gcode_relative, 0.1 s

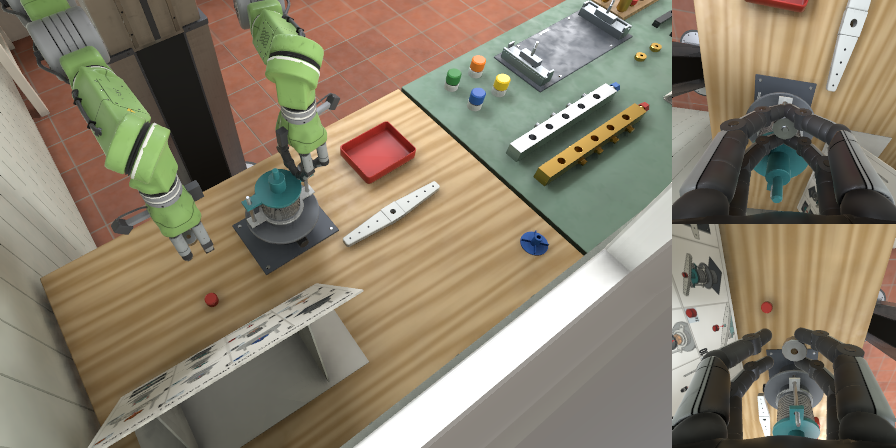R 530 -197 169, 1 1 -100, -100 1 -1, 24, tips 18 -20 147, 18 20 147, -18 20 147, -18 -21 146. L 512 59 172, 0 -1 -100, 99 12 0, 0, tips 20 5 144, 18 -4 145, -18 -6 145, -18 5 145. Base. Camera 1017 -221 901, -42 30 -85, 58 81 0

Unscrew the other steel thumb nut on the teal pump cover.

T1 G91 G1 X-7.1 Y-5.7 Z0.3 A0.0 B0.0 C0.0 S23.9
T2 G91 G1 X0.0 Y0.0 Z0.0 A-0.1 B0.1 C12.8 S0.0
